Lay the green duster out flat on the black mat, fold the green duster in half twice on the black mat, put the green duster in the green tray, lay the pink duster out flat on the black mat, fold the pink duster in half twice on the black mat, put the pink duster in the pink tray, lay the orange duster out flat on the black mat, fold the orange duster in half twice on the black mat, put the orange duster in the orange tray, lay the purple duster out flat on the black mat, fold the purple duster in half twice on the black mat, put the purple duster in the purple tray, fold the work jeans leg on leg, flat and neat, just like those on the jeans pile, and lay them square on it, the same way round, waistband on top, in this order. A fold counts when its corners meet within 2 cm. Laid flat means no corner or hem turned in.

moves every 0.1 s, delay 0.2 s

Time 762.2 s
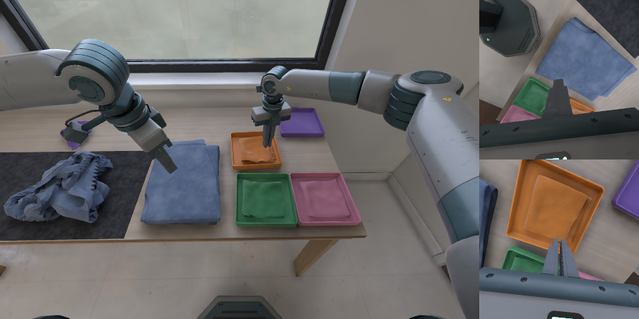C549 R529642389500600500594500534005e595556335 L456600328512598512429500570000e365544308 E500549

R516504481500487500500
R510502489
R505501494499496500500
hold
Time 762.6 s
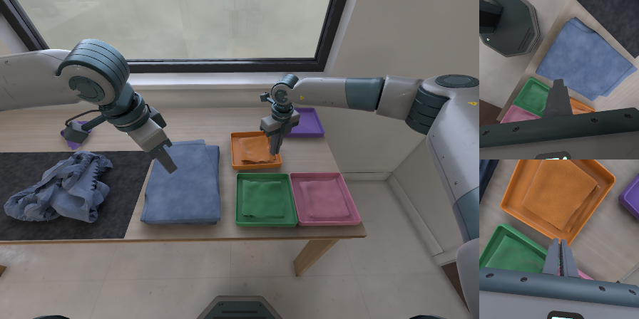C549 R535644382500600501586500550005e602556332 L456600328512598512429500570000e365544308 E500549

R501499498
hold
hold
R499499500500504501540
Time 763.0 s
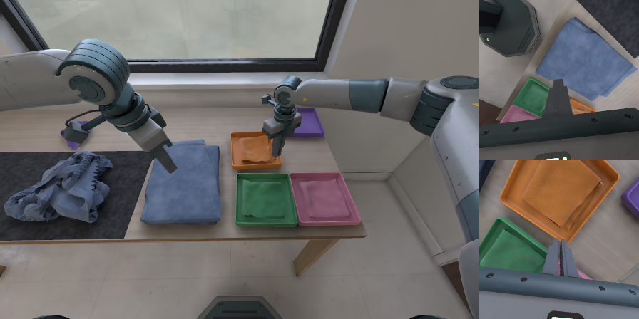C549 R536644381500600500585500552005e603556332 L456600328512598512429500570000e365544308 E500549

R497500502500509502540
R495502506500515503527
R494504509499519503500
R493506512499522503500
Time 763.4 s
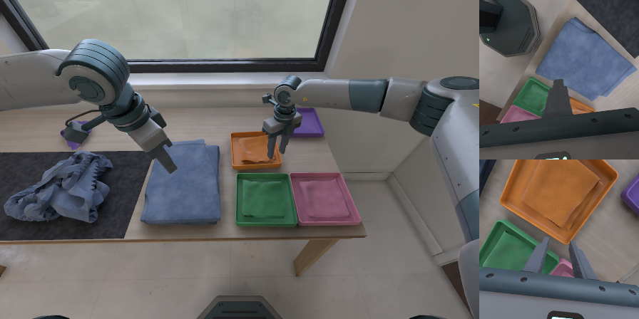C549 R535644382498600500589502546050e602557332 L456600328512598512429500570000e365544308 E500549

R492509514499523504500
R492513515499524504500
R494517517500523504500
R496520517500517503500
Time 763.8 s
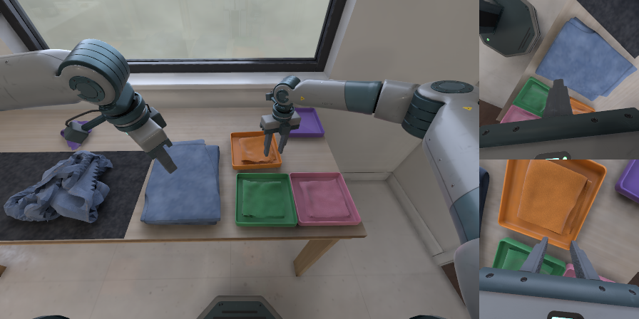C549 R533647386494600499597506523050e600560333 L456600328512598512429500570000e365544308 E500549

R497524515
R497527511
R498528507
R499524504
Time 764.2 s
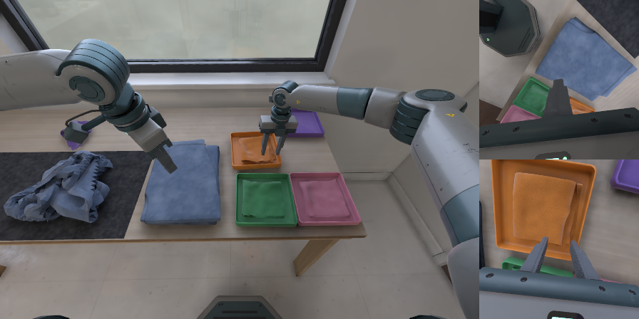C549 R531654391492600500599508508050e596565334 L456600328512598512429500570000e365544308 E500549

R499518501
R500510500
hold
hold
